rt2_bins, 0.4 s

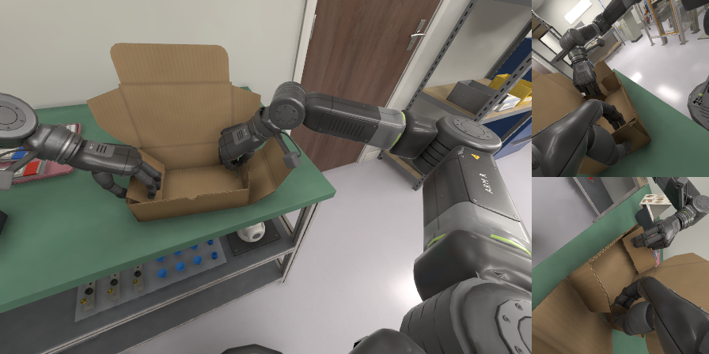R 531 -227 50, 38 -17 -91, 24 97 -9, 0, tips 16 40 124, 24 54 125, 6 52 125, -10 43 56, -22 42 50. L 530 6 55, -4 -13 -99, 28 95 -13, 27, tips 16 -29 124, 24 -70 125, 7 -72 124, -10 -43 56, -22 -41 51. Base. Head -32 38. Camera 149 -45 443, 56 -41 -72, -52 -85 9

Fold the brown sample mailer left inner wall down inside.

0 128 127 128 128 128 128 255 128 128 128 128 128 128 128 128 128 128 128 128 128 128 128 128 130 126 145 125 128 223 128 128 128 128 128 128 128 129 128 128 128 128 128 128 128 128 128 128 128 128
